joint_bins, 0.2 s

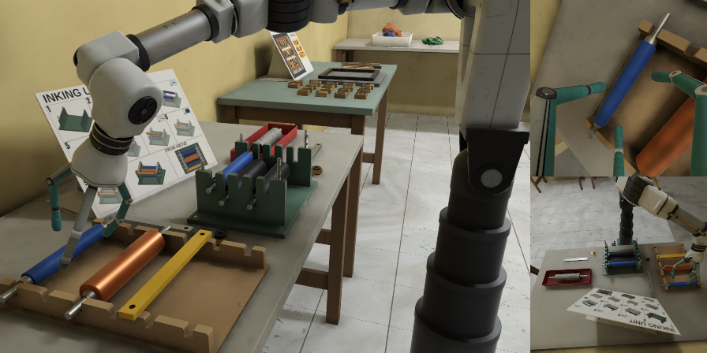R joints 90 -22 -117 38 -100 61 73, 681 256 75, 50 -3 -86, -86 5 -50, 91, tips 0 -29 200, 54 31 200, -55 32 199. Torso joints 369. Camera 179 836 457, 24 -90 -37, -97 -26 0

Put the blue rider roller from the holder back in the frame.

123 126 127 120 127 126 124 132 128 128 128 128 128 128 128 128 128 128
